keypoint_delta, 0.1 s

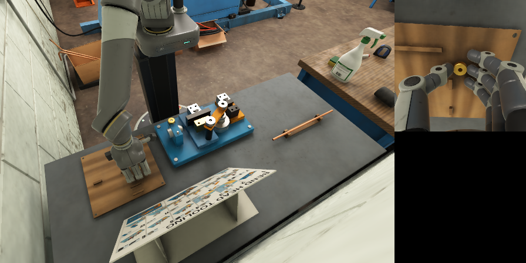R -215 697 336, 0 100 0, 47 0 -88, 24, tips 0 -25 176, 30 21 178, 0 23 178, -30 20 178. Base. Camera 729, 2 81 59, 100 -2 0

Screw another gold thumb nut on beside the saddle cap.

R500500500508501484492501515t500517493i500493497m500491497r500493497 B500500500
